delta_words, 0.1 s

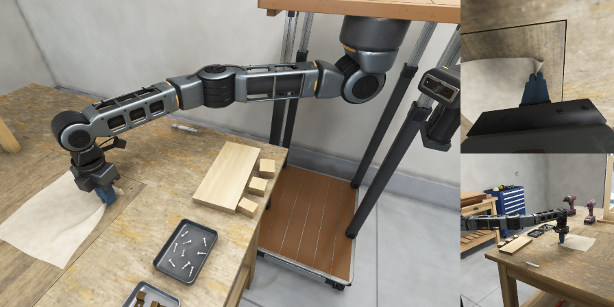R -332 525 430, 0 100 0, 94 0 -34, 2. Camera 538, 0 65 76, 100 1 0

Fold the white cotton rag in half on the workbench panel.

R right 5 tipaway 0 close 2
